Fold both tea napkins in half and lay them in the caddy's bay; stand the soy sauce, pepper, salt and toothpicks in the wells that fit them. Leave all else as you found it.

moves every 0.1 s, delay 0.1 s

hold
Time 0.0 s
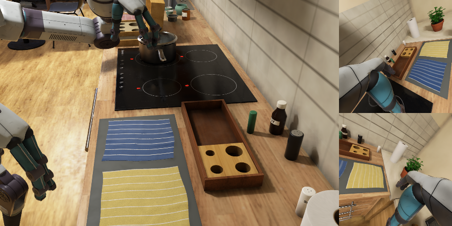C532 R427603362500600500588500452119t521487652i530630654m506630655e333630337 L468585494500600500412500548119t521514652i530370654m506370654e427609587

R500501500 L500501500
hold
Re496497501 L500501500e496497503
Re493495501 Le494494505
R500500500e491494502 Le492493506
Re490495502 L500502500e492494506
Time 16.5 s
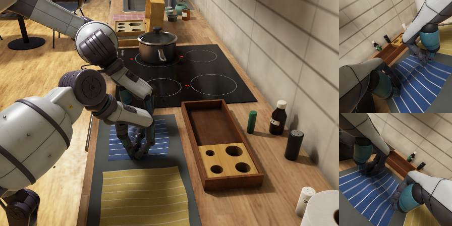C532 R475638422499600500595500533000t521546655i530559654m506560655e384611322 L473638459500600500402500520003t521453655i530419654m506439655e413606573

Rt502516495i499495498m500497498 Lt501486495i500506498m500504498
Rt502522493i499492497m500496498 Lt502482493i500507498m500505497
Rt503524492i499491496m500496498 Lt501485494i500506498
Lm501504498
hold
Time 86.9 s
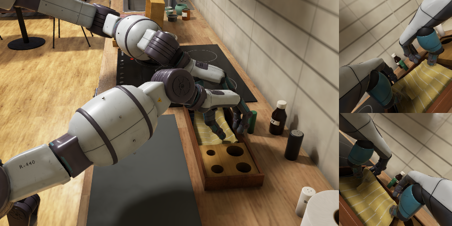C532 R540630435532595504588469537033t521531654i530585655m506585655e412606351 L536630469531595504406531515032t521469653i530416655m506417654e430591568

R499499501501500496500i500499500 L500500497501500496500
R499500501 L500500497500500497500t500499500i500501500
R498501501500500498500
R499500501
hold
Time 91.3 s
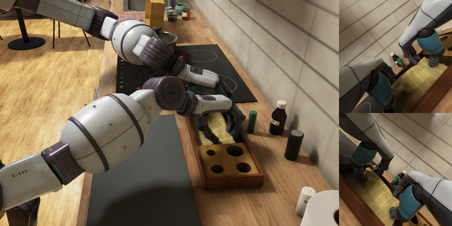C532 R536634435534594504587467537034t521531653i530585655m506586655e408610350 L533633469533594504406532515035t521470653i530415654m506414654e428594569

R497502499499500501500 L497502502500500501500
R497501499499500502500t500498501 L497501502
R497501500 L496501502500500501500
R497501499500500501500t500497501 L496501502500500502500
R497501499500500501500 L497502501
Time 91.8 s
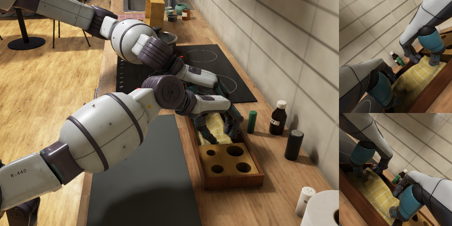C532 R534634435531595504588470537033t521532653i530585655m506586655e408610350 L531634470531595504406531515034t521469653i530415654m506414654e427593570

Rt500496501
L500501500
Rt500495500 Lt500502500
Lt500503500
Rt500495500 Li500490500m500492500
hold
Li500490500m500492500
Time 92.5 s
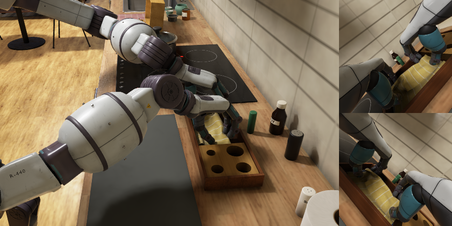C532 R533634434530595504588470537034t521531653i530585655m506586655e408610349 L530634470530595504405529515035t521468653i530413655m506413654e427593570

Rt500496501 Li500490500m500491500
Li500491500m500491500
Lm500492500
hold
hold
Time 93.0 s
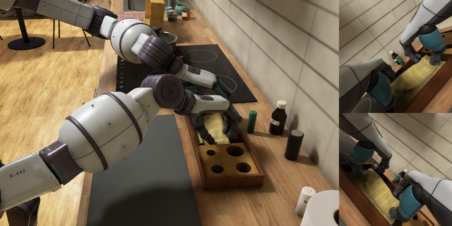C532 R533634434530595504588470537035t521530653i530585655m506586655e408610349 L530634470530595504405529515051t522469653i530397655m506398654e427593570

Lm500499500
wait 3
Ri500508500m500508500
Ri500509501
Ri500509501m500508500
Ri500509500m500509500
Ri500508500m500509500
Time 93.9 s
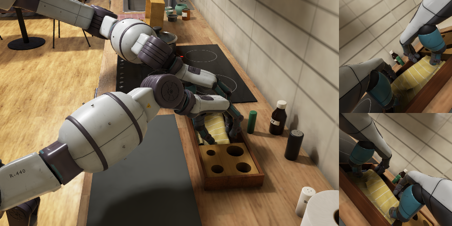C532 R533634434530595504588471537043t521530653i530594655m506593655e408610349 L530634470530595504405529515052t521469653i530396655m506396654e427593570

Ri500508499m500509500
Rm500505500
hold
hold
hold
hold
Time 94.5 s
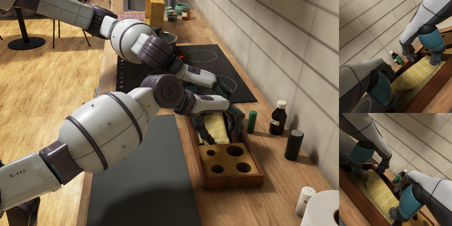C532 R533634434530595504588471537053t521530653i530604655m506604655e408610349 L530634470530595504405529515052t522469653i530396655m506396654e427593570

R501501500500500498500 L501500500500500498500
R502500500501500496500 L502500500500500497500
R502501500501500496500 L502501501500500496500
R503501500501500496500 L502501501500500496500
R500501500500500501500 L500500500500500501500
hold
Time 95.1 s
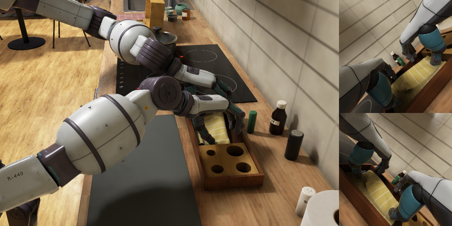C532 R534633435535594505586466537056t522528654i530604655m506604655e406612349 L530634470535594504407534515053t522470653i530396655m506396654e426594570

hold
hold
hold
hold
R501501500500500499500 L501501500
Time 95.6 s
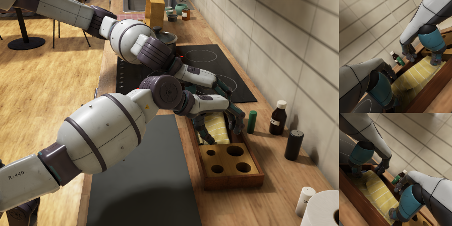C532 R534634435533594504587468537056t521528654i530604655m506604655e407611349 L530634470532594505406532515054t521470653i530396655m506396654e426594570

R502501500500500498500 L502501500500500498500
R502501501500500497500 L502501499500500497500
R502502501500500497500 L502501499500500497500
R503502501 L503501500
R505502501500500498500 L504501500500500498500
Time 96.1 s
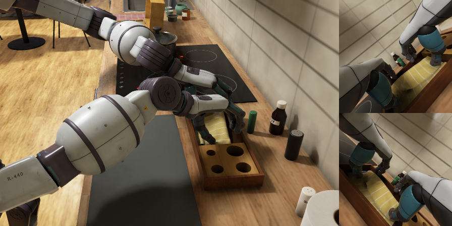C532 R534633435536593504586465537056t521528654i530604655m506604655e406612349 L531634470536593505407535515054t521470653i530396655m506396654e426595570

R507501501 L504502500
R507501501 L504502501
R507501501 L505501501m500498500
R507501501t500499500m500502500 L505501501m500497500
R508501501m500505500 L506502500m500494501
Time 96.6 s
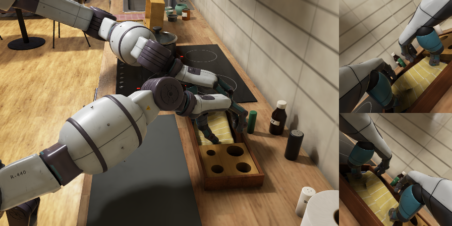C532 R537633435537593504586464537055t521527654i530604655m506602654e407612351 L532634470537593505408536515053t521470653i530397655m506398654e426595570

R508502500m500506500 L506502500m500493501
R507502500i500501500m500501500 L506502501i500498500
R506501501m500498500 L506501501
R505501501i500499500 Li500497500m500494501
L504502501i500495500m500501500
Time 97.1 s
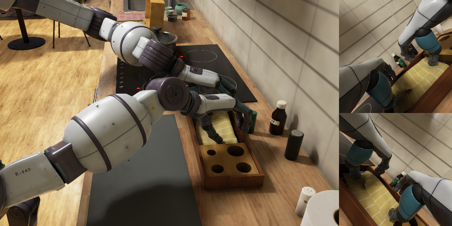C532 R540633436538593504585464537058t521527654i530604654m506605654e409611352 L534633470538593504408537515055t521471653i530398654m506392655e426595569

R502501500 Li501494501m500504500
Li501493501
Li501492500m500503500
Ri500499501 L502503501i500491500
R500500500 L500503501i500490499
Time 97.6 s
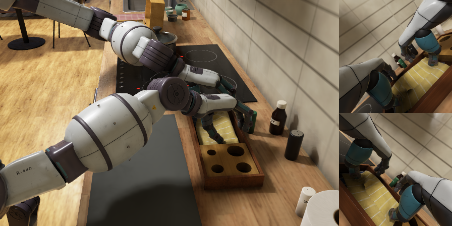C532 R540633436538593504586464537057t521527654i530604654m506604654e409610353 L534633470538592504408537515055t521471653i530396655m506395655e426595569

R498500500 L499502501i499498499
R497500500i500500499 L497502501i499505500m500501500
R496501500i500501499 L496502501i500507500m500503500
R496501500i500502498 L495501500m500505499
R495501499i500501499 L495501500i500503500m499507499
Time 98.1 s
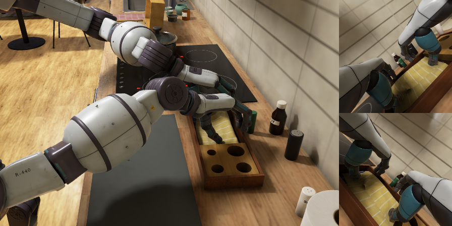C532 R539633436538593504586464537057t521527654i530604654m506604654e408611352 L533633470538593504408537515056t521471653i530394654m506394655e426595570

R496500499 L496500500m500503499
R496500499i500499501 L497500501m500499500
R496500500i500499501 L496500501m500497500
R496500500 L496501501m500497501
R496500500 L496501500
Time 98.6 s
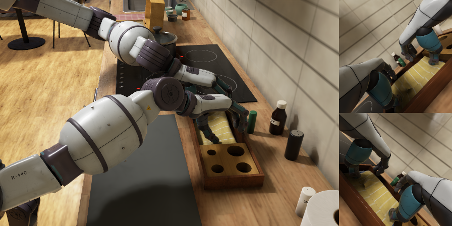C532 R537633435537593504586464537057t521527654i530605654m506604654e407612351 L531633470537593504408536515053t521471653i530396654m506398654e425595571

R496500499 L496501500
R495501499 L496501500
R496501500 L497500500
R498501500
hold
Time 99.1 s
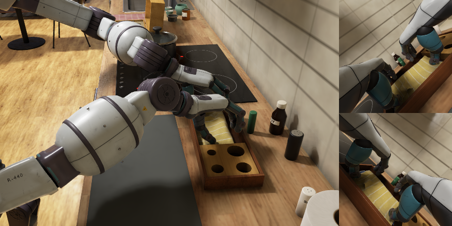C532 R535633435538593504585464537057t521527654i530604655m506604654e405613350 L529633470537593505408536515054t521470653i530396654m506396655e424595571

hold
R499501500500500501500 L500501500
R498501500500500503500 L499501500500500502500
R498500500500500504500
R498500500499500504500 L500500500500500502500
R497501500499500504500 L499501500500500503500
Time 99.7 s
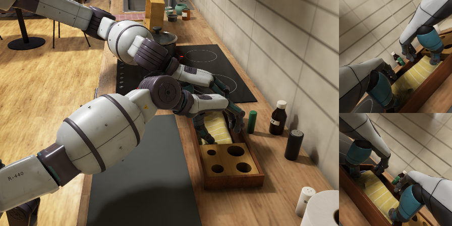C532 R534633435534594504587467537057t521527654i530604655m506604654e406612350 L529634470535593505407534515054t521470653i530396654m506396655e425595571

R497501499500500504500 L499500500500500503500
R497501500500500504500 L499501500500500502500
R498501499499500504500 L499501500499500502500
R498501500499500504500 L500500500499500503500
R498501500500500504500 L500500501
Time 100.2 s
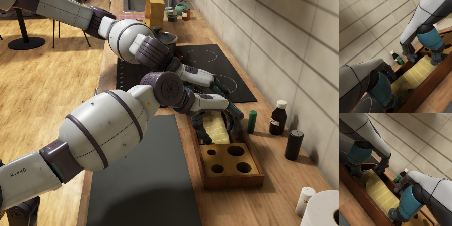C532 R532634435527596503589474537057t521527654i530604655m506604654e408610350 L528634470531595504406530514054t521470653i530396654m506396655e425594571

R498500500
hold
hold
hold
R501497500 L500495500
R501492500 L499490500
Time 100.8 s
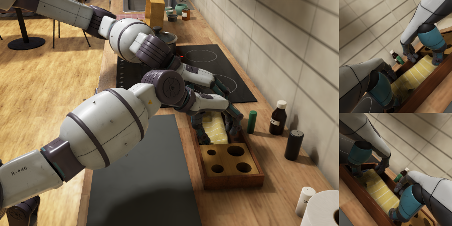C532 R531634435525597503590476537057t521527654i530604655m506604654e409609350 L528634470530595504405529514054t521470653i530396654m506396655e425594571

R500486500 L500482500e505490502
R500484499 L500479500500500501500
R500482498 L501478500501502501500
R500482498 L501482500501503502500
R497483496500500501500 L502486501501505502500
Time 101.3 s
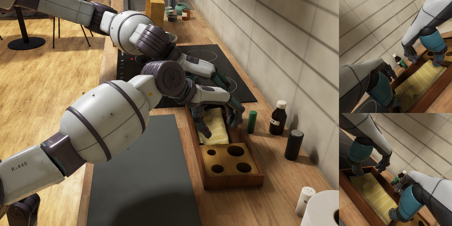C532 R531627434525597503590476537057t521527654i530604655m506604654e410607349 L528625470529596504405528515054t521471653i530396654m506396655e427590572

R494485494500500502500 L502489501501507503500
R491487491499500503500e501491489 L502490501502508503500
R491488490499500503500e501491489 L502490500502508503500
R493490491500500503500e500493491 L502492500501506502500
R495494494 L502495501501504501500
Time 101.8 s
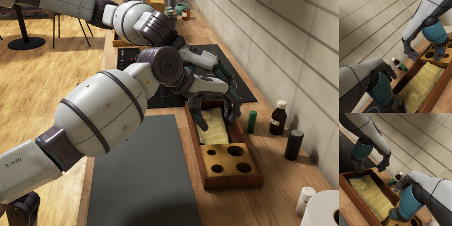C532 R528619431522598502590479537057t521527654i530604655m506604654e411603345 L529619471525597504407523527054t521471653i530396654m506396655e429584574

L501498501500502501500
R499499500
hold
hold
R498500497500501501500t500490499i500495500m500495500 L500499499500501500500t500512500i500505500m500505500
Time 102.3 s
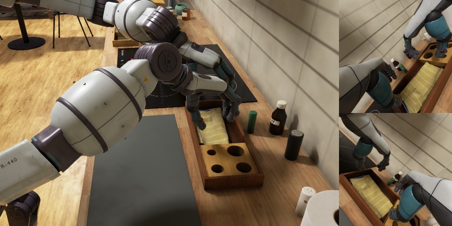C532 R527618429520598503591480537057t521527654i530604655m506604654e411602343 L529618471524597503407522531054t521471653i530396654m506396655e430583575

R495499495t500487499i500498500m500498500 L501499498501503500500t500516500i500502500m500501500
R491497492500501501500t500488500 L503498497502505500500i500501500
R488497490500502501500 L504498496502506500500
R484496486500502501500 L504497495502507500500
R480496483500502502500 L504496495502509500500
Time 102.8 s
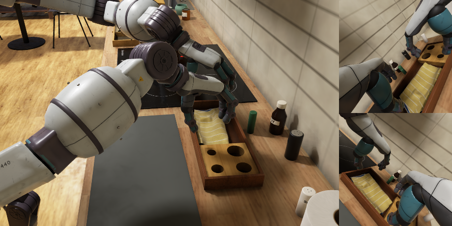C532 R523617426519598502592482536068t521514653i530602655m506602654e409602341 L530617470524597504410521537067t521486653i530398654m506398655e431582574

R477495480500503502500 L505494493502511500500
R475495479500504503500 L506494493503512500500
R474494478500503503500 L506495492503513501500
R474493478500503503500 L506495492503513501500
R474493478500503503500e483496478 L506494492503513500500
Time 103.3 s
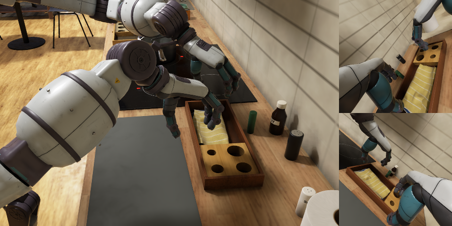C532 R511614416516599501594484531068t521513654i530602655m506602654e401603331 L533615466525597504419518555068t521486653i530398654m506397655e433578573

R475494479500504503500e484495478 L506494492503512500500
R475492478500504503500 L507494492503512500500
R473492479500503503500 L506495492503513501500e509490494
R473492478500503503500 L507495492503513501500e509489494
R474494478501504502500 L507493492503513500500
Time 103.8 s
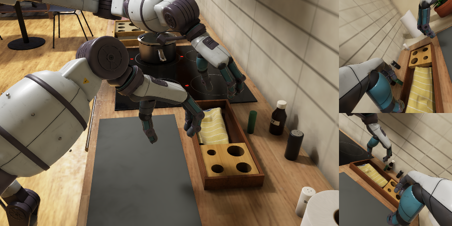C532 R497610405512599501596488525068t521513654i530602655m506602654e392602320 L536612462525597504434514573068t521486653i530398654m506397655e438574570

R473496478501504502500 L506496492503513501500
R472496479500504502500 L507494493503512500500
R472497479500504502500 L507493492503512500500
R472499479500505501500 L507495492503513501500
R471500478500505501500 L507495493503513501500
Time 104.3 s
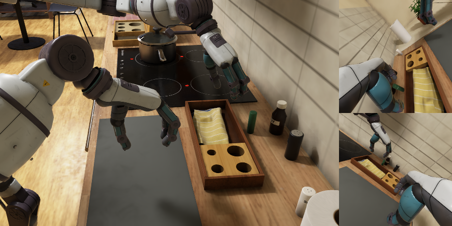C532 R483608394510600501598490517068t521513654i530602655m506602654e379600310 L540609458526597504452509587068t521486653i530398654m506397655e443571565

R471500478500505501500 L507495492503512501500
R472500479500504501500 L506494492503512500500
R474500480501504500500 L506495493503512500500
R476500483501504500500 L506495494503511500500
R478500486500504501500 L505496495503509501500
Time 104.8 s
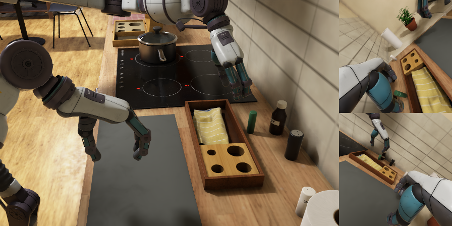C532 R468608382510600501599490509068t521513654i530602654m506602654e364598300 L543606454526596503474504596068t521486653i530398654m506397655e448569558

R482501489500503501500 L504497495502508501500
R487502490500502501500 L504498496502506500500
R491500493 L503498497501504500500
R494500495500501500500 L501498498501503500500
hold
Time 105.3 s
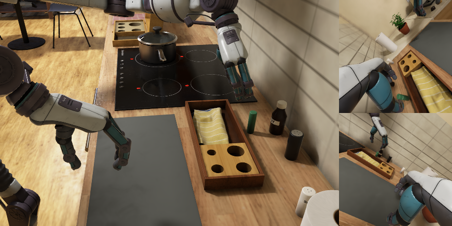C532 R460608376510600501599490504068t521513654i530602654m506602654e354595295 L545604452526597503487500599068t521486653i530398654m506397655e451567553

L501500500
hold
R500500500
hold
L502501500
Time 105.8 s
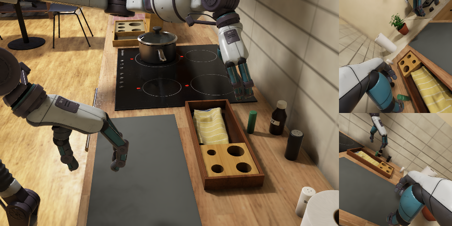C532 R459608376510600501599490504068t521513654i530602655m506602654e353595295 L546604452526597504488500599068t521486653i530398654m506397655e452567552

L506503500
L511505499
L515507498
L519509498e507499487
L521510499
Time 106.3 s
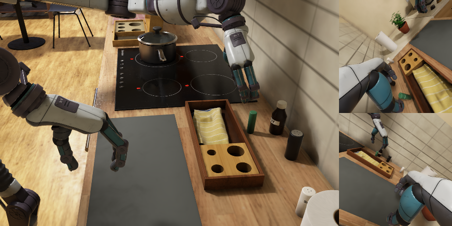C532 R459608376510600501599490504068t521513654i530602654m506602654e353595295 L551607451526597503488500599068t521486653i530398654m506397655e453568549

L524511499
L525511499
L526511499
L526511499
L525512499
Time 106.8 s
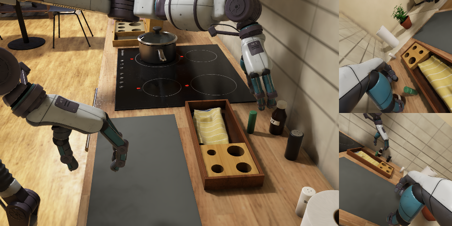C532 R459608376510600501599490504068t521513654i530602655m506602654e353595295 L564612451525597503488500599068t521486653i530398654m506397655e458568539

L524514499
L522517500
L519520500
L515522501
L513522500
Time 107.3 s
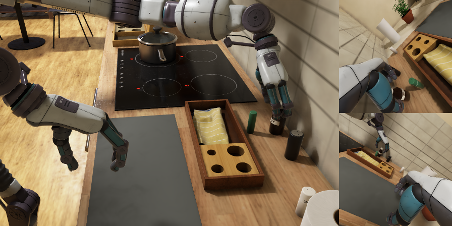C532 R459608376510600501599490504068t521513654i530602655m506602654e353595295 L575621451525597503488500599068t521486653i530398654m506397655e462569525

L510519501
L507514500
L505510501
L504506500
L502503500
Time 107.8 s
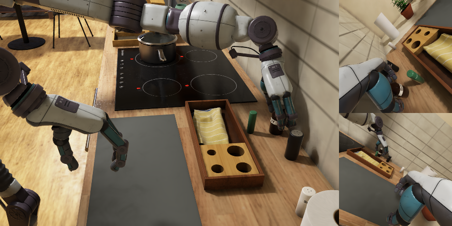C532 R459608376510600501599490504068t521513654i530602654m506602654e353595295 L579629451526597503488500599068t521486653i530398654m506397655e463570517

hold
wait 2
Lt500495500i500504500m500504500
Lt500493500i500505500m500505500
Li500505500m500505500
Lt500496500i500505500m500505500
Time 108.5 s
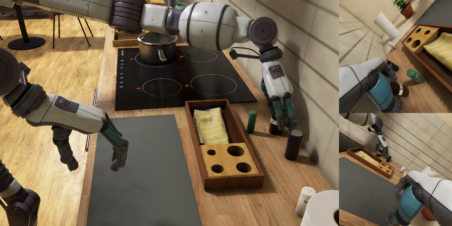C532 R459608376510600501599490504068t521513654i530602654m506602654e353595295 L580629451526596504488500599062t521483653i530401654m506400655e463571517

Lt500497500i500505500m500505500
Lt500497500i500505500m500505500
Lt500497500i500505500m500505500
Lt500497500i500505500m500505500
Lt500496500i500505500m500505500
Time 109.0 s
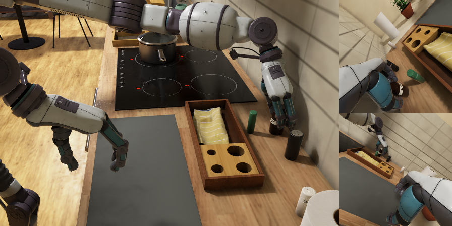C532 R459608376510600501599490504068t521513654i530602654m506602654e353595295 L580629451526596504488500599049t521477653i530409654m506408655e463571517

Li500505500m500505500
Lt500496500i500505500m500505500
Lt500496500i500499500m500505500
Lt500501500m500505500
Lt500499500i500501500m500501500
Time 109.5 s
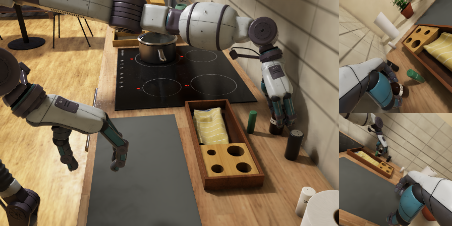C532 R459608376510600501599490504068t521513654i530602655m506602654e353595295 L580629451526596504488500599039t521474653i530414655m506415655e463571517

Lt500493499i500507499m500502499
Lt501486498i500510498m500503498
Lt501489498i500507498
Lt501488498i500508499m500504499
hold
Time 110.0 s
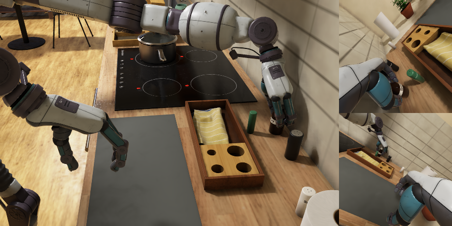C532 R459608376510600501599490504068t521513654i530602654m506602654e353595295 L580629451526596504488500599036t522472653i530415654m506416654e463571517

hold
L499498500i500508498
L499495500e500496505
L498491500e501494506
L498487499t501487498
L497485499t501486497i499508498
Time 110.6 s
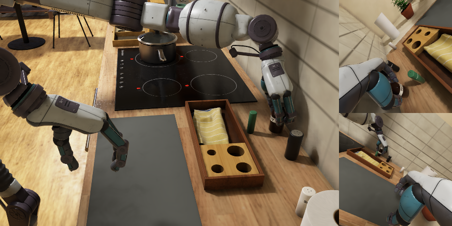C532 R459608376510600501599490504068t521513654i530602654m506602654e353595295 L579627451526596504488500599036t522473653i530415655m505417655e463569518

L496483500t501485497i499509498m501504498
L496479499t501484496i499510497m501505498
L495478498t501483496i500511497
L491481494
L487487490
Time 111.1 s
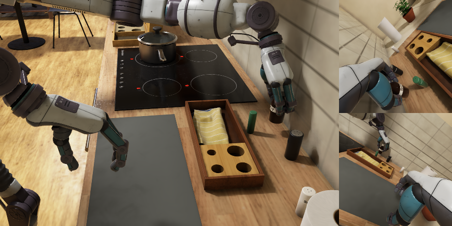C532 R459608376510600501599490504068t521513654i530602654m506602654e353595295 L577617450526596504488500599036t521472653i530415654m506416654e463567522

L484492486
L482496483
L481499481e497502509
L480500481
L480498481
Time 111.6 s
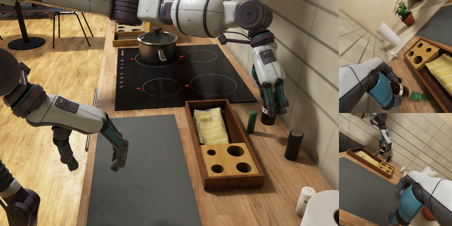C532 R459608376510600501599490504068t521513654i530602654m506602654e353595295 L568615442526596504488499599036t521472653i530415654m506416654e461568527

L480498480
L480498480
L479500481
L479501482
L479500482
